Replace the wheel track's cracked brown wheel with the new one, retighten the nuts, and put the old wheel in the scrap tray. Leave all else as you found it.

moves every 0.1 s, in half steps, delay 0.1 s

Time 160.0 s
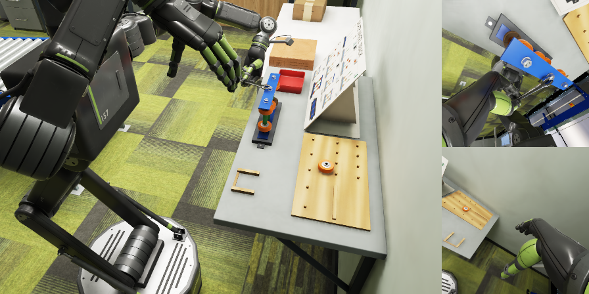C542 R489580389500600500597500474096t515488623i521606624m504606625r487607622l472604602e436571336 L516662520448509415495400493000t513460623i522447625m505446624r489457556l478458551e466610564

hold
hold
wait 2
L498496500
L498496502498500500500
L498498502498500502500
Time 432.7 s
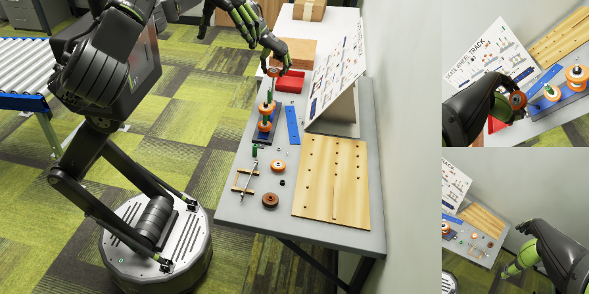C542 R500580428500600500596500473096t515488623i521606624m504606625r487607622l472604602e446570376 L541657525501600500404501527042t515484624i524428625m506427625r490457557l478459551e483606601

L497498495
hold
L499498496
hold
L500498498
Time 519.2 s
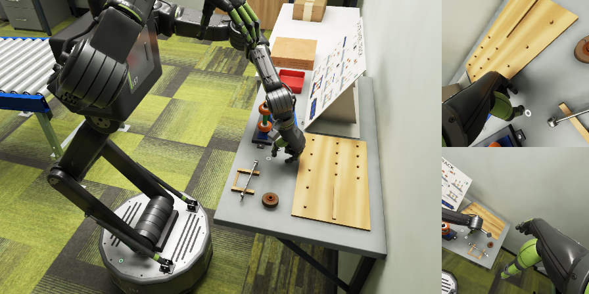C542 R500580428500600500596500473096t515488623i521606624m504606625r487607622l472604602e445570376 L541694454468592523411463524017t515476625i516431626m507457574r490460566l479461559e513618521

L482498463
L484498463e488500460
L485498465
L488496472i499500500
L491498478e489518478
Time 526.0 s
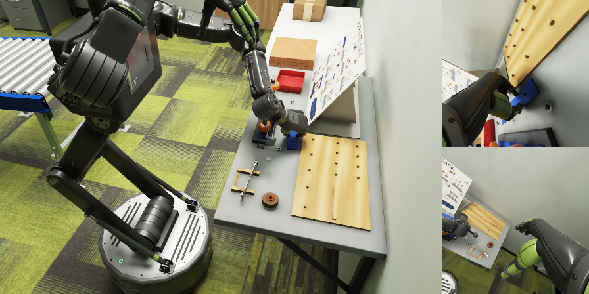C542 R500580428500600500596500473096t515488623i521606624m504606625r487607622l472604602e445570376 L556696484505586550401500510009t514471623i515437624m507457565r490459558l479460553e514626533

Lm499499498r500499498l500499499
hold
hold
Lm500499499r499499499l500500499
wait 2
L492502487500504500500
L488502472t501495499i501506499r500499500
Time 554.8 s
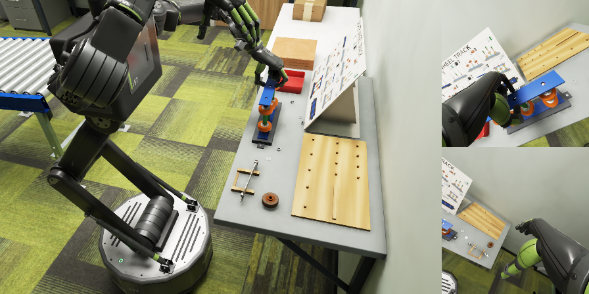C542 R500580428500600500596500473096t515488623i521606624m504606625r487607622l472604602e446570376 L536662506502599486403505526019t515477607i517431608m506455563r489457556l478458551e491623594

L498502500
L498502500
L498504500
L498504502
L498504502
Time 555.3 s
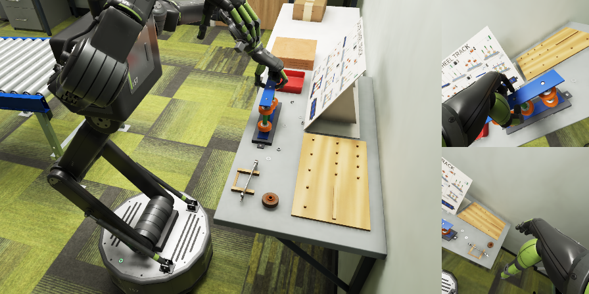C542 R500580428500600500596500473096t515488623i521606624m504606625r487607622l472604602e446570376 L536663506502599486404505526019t516477607i517431608m506455563r489457556l478458551e491624594

L498504500
L498504500
L498502500500498500500
L498502500
hold
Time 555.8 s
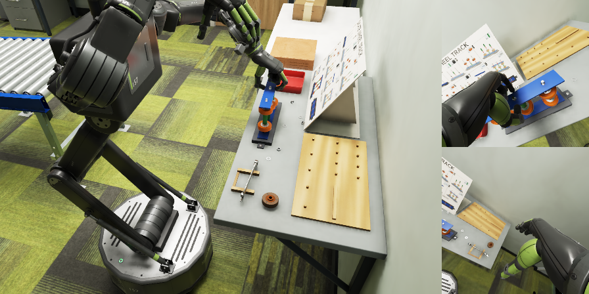C542 R500580428500600500596500473096t515488623i521606624m504606625r487607622l472604602e446570376 L536665507502599486403505525019t516477607i517431608m506455563r489457556l478458551e491625594

L496500497
hold
L498498500
hold
hold
Li501506498
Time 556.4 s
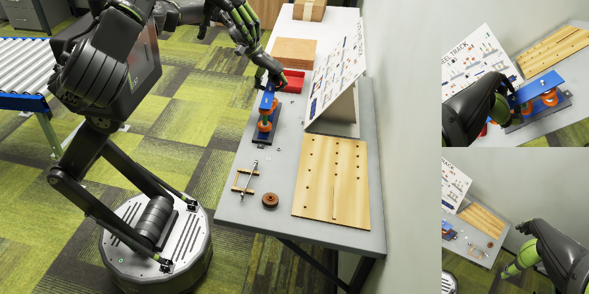C542 R500580428500600500596500473096t515488623i521606624m504606625r487607622l472604602e446570376 L536666506502599486403505525019t516477607i517431608m506455563r489457556l478458551e491625594

Lt500499499i500502499
Lt500501500i500499500
Lt500503500i500497500
Lt499506501i499495500
Lt499506500i499493500m500501505r500502503l500500502
Lt500504500m500502507r500502506l500501503
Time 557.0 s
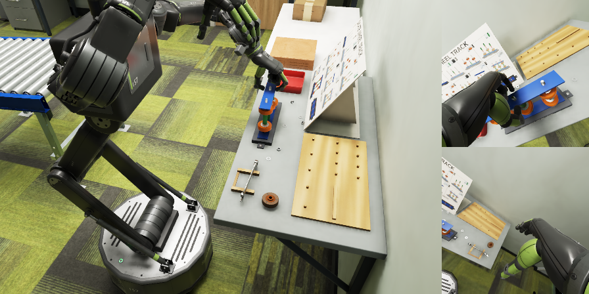C542 R500580428500600500596500473096t515488623i521606624m504606625r487607622l472604602e446570376 L536665507502599486403505525024t516480607i517428608m506455563r489457556l478458551e491625594

Lm500501509r501502506l501503504
Lt501500500r500500503l501502505
Lm500499504r500500502l500500503
Lr500500502l500500503
Lr500500502
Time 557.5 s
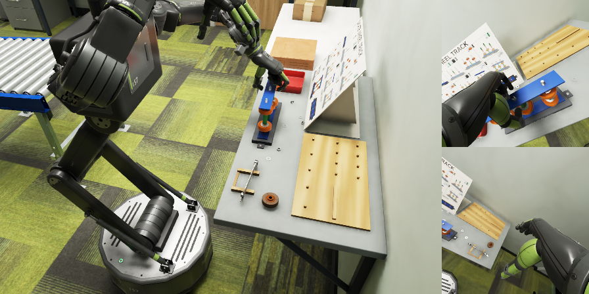C542 R500580428500600500596500473096t515488623i521606624m504606625r487607622l472604602e446570376 L536665507502599486403505525029t516484607i516423608m506457573r490460562l478461557e491625594

Lm500500501r500500502l501501502
Lr500500502
hold
L498496500t501495500i501505500
L498474498t501494499
L497450491t501494499i501505500
L493456454504502499500i500505500e544486453
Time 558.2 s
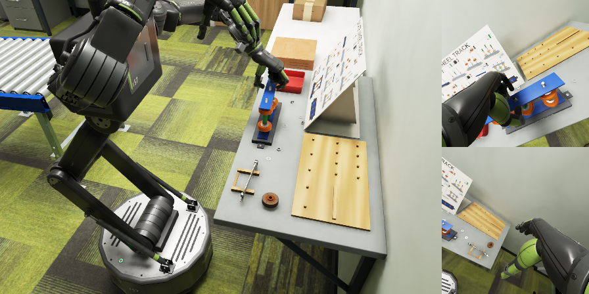C542 R500580428500600500596500473096t515488623i521606624m504606625r487607622l472604602e446570376 L536662506502599486403505525022t517479607i517427608m506456574r490460566l479461559e491624593

L488478411508502499500i500505500
L486492386511500498500
L487496380511500498500t499501500i500503499
L487496382511500498500t500495498i501508497m500500498r500500498l500499499
L484502388511500496500t500499500i500501500m499500500r500500501l500499500e543496373
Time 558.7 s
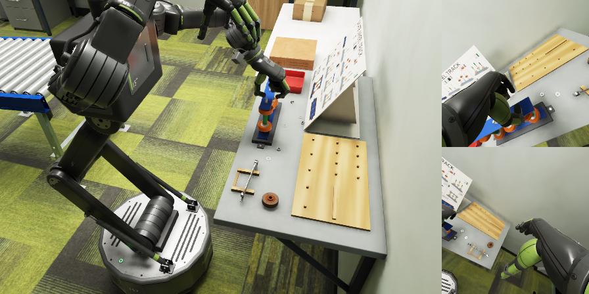C542 R500580428500600500596500473096t515488623i521606624m504606625r487607622l472604602e446571377 L534658481502600494404504526017t517477606i517433607m506456574r490460566l479461559e507625570

L485530408t501493498i501505498m500500498r500500499l500500499
L491562432504500499500t500499501i499495501m500500501r500500501l500500501
L495586455t500500501
L498594473
L501596484i500499501e488546488
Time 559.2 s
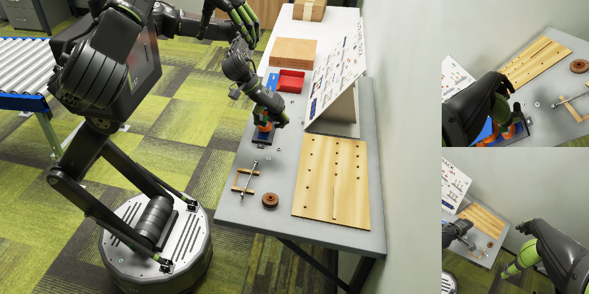C542 R500580428500600500596500473096t515488623i521606624m504606625r487607622l472604602e445570376 L532672461504600500404504526013t517473606i517433607m506456574r490460566l478461560e513630545

L500590488e487540490
L499578494
L498564500
L498538502
hold
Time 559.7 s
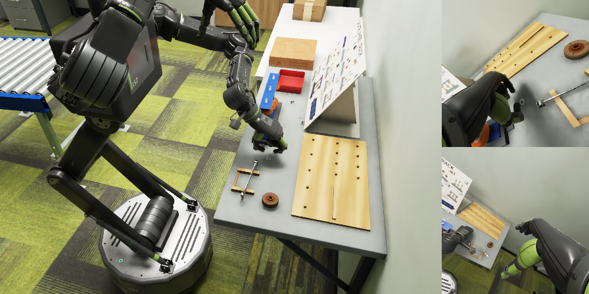C542 R500580428500600500596500473096t515488623i521606624m504606625r487607622l472604602e445570376 L532694459504600499404504526014t517474606i517433608m506456574r490460566l478461560e509641543

hold
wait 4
L499498504
hold
hold
hold
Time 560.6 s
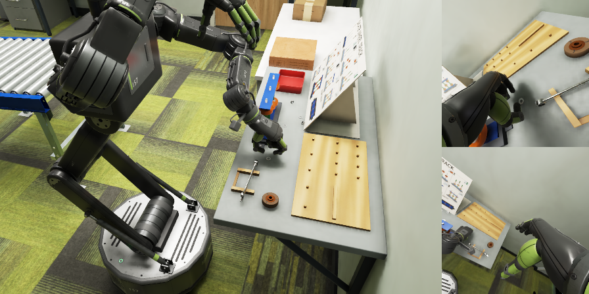C542 R500580428500600500596500473096t515488623i521606624m504606625r487607622l472604602e445570376 L532694459504600499404504526014t517474606i517433608m506456574r490460566l478461560e509642543

L501514504
L503528505
L502530502
L500522500
L500512500
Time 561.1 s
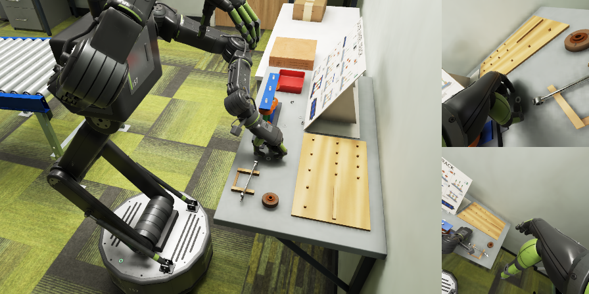C542 R500580428500600500596500473096t515488623i521606624m504606625r487607622l472604602e445570376 L533700459504600499404504526014t517474606i517433608m506456574r490460566l478461560e508644543

hold
L498498502
hold
Lt501499500
Lt500496499i500504499r500500499l501500499
L498500500t500498500i500502500r500500501l501500500
L498502500t500495498i501505498m500500499r500500499l500500499
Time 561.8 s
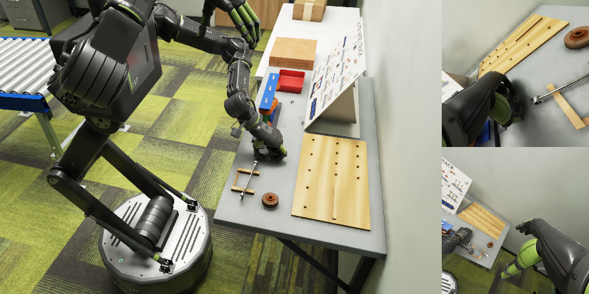C542 R500580428500600500596500473096t515488623i521606624m504606625r487607622l472604602e445570376 L533701459504600499404504526013t517473606i517433608m506456574r490460566l479461560e507645543

L498502502t500501500i500501500m500500501r500500501l500500501
L500502502t501497499i501504498m500500499r500500499l500500499
L500502502t500502501i499498501m500500501r500500501l500500501
Lt500502502
hold
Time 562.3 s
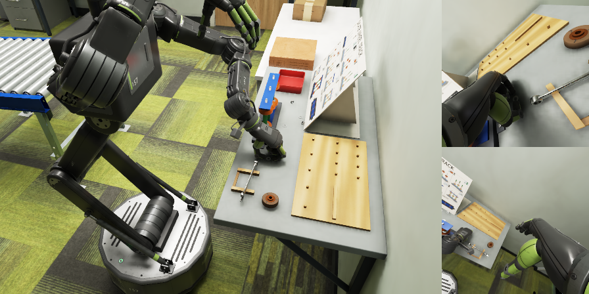C542 R500580428500600500596500473096t515488623i521606624m504606625r487607622l472604602e445570376 L533702459504600499404504526008t517469605i518437607m506456574r490460566l479461559e507645543

Lt500503503
L498502502500502500500i500499501
Lt500503503
Lt500504502
Lt500497501i500505500
hold
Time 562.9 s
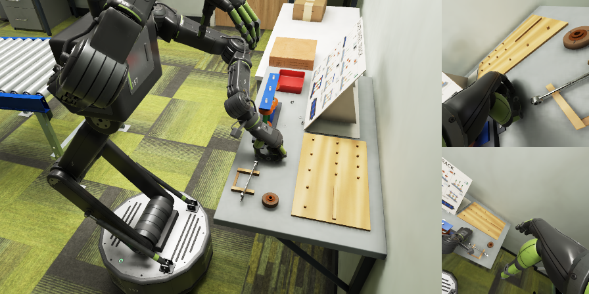C542 R500580428500600500596500473096t515488623i521606624m504606625r487607622l472604602e445570376 L533701459504600499404504527009t517470606i518435608m506456574r490460566l478461560e507645543

Li500505500
L499502504t501497500i501505500
Li501505500
Lt500498500i500505500
Lt500501499i500501499r500500499l501500499
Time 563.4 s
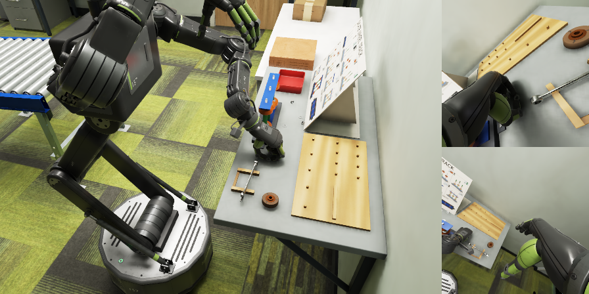C542 R500580428500600500596500473096t515488623i521606624m504606625r487607622l472604602e445570376 L533701459504600499404504527003t518467606i519442608m506456574r490460566l478461560e507645543

Lt500498498i500503498m500500498r500500497l501500498
Lm500500497l501500497
L498496502t500496499m500500497r500500497
L500492502t500497499i501504499m500500497r500500497l500500497
L500486502i501504498m500500497r500500497
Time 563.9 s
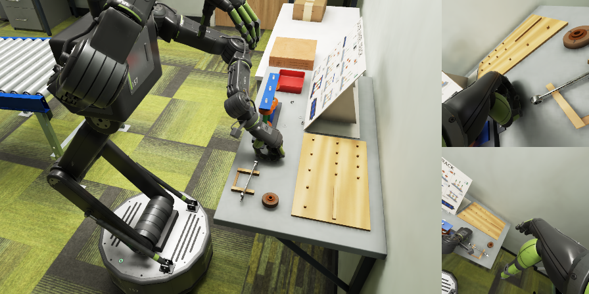C542 R500580428500600500596500473096t515488623i521606624m504606625r487607622l472604602e445570376 L533701459504600499404504527003t518467606i518442608m506456572r490460563l479461557e507645543

L498478502t500499499m500500497r500500497l500500498
L498474500i500503498m500500497r500499498l500499498
L498472500l500499499
L498474500
L500482502m500500501
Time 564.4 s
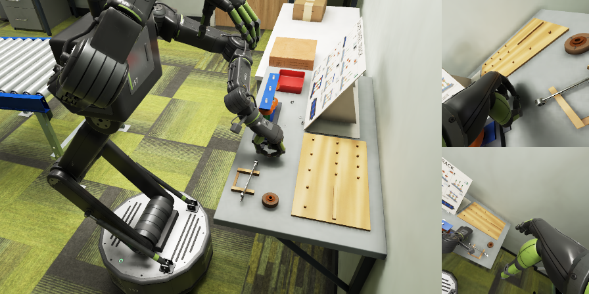C542 R500580428500600500596500473096t515488623i521606624m504606625r487607622l472604602e445570376 L533696459504600499404504527003t518467606i518442608m507456567r490459560l479460554e508643544

L500492502
hold
hold
hold
L497464504
L497428504e514466502
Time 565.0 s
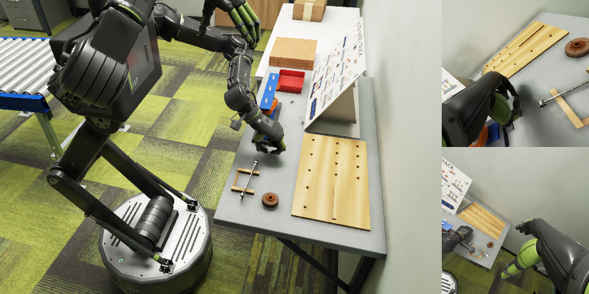C542 R500580428500600500596500473096t515488623i521606624m504606625r487607622l472604602e445570376 L533694459504600499404504527003t518467606i518442608m507456568r490459560l479460554e509643544

L499412504e516456501
L501414504e514458498
L501416504e512458498
L499418506e511460496
L499418508e510460500
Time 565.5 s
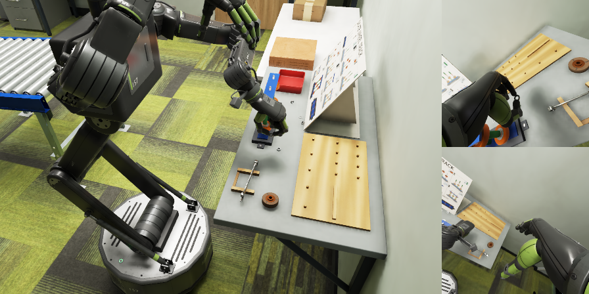C542 R500580428500600500596500473096t515488623i521606624m504606625r487607622l472604602e445570376 L533673460504600499404504527003t518467606i518442608m507456568r490459560l479460554e512632544

L498422512e508464501
L495436532e504468525
L491456553
L493476570
L494490576
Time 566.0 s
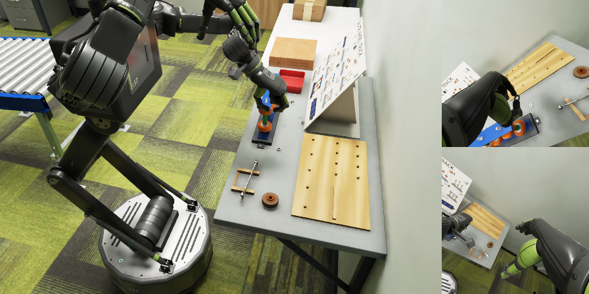C542 R500580428500600500596500473096t515488623i521606624m504606625r487607622l472604602e445570376 L532656466504600499404504527003t518467606i518442608m507456568r490459560l479460554e514623549

L494498576
L494502572
L494508562
L497516546
L501524531
